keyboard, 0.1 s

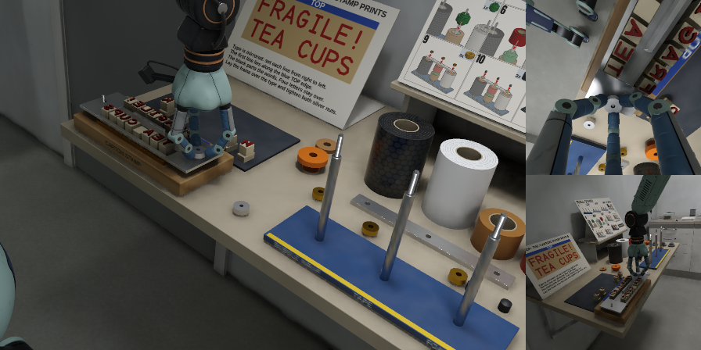R -48 524 840, 0 100 -1, 67 0 74, 20, tips 0 -18 145, 15 9 145, -15 9 145. Base. Camera 589, 6 56 83, 99 -11 0

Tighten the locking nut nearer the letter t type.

> f1 e12 x15
